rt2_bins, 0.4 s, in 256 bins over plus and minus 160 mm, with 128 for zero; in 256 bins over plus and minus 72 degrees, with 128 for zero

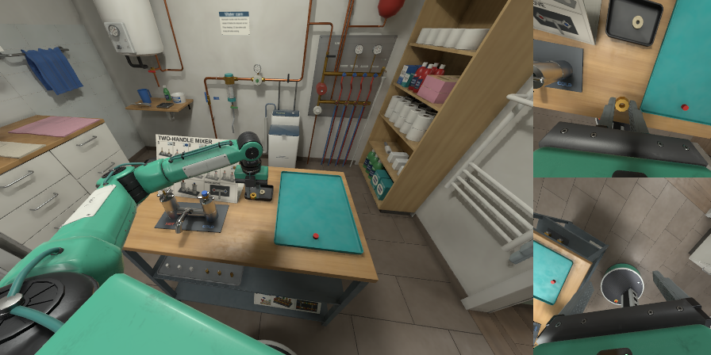R 420 -422 1142, 0 0 -100, -57 -82 0, 110. L 561 241 996, 0 0 -100, 27 -96 0, 25. Base. Camera 134 28 1483, 71 26 -65, 35 -94 0

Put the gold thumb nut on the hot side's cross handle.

0 128 128 128 128 128 128 0 109 201 143 128 128 128 211 128 128 128
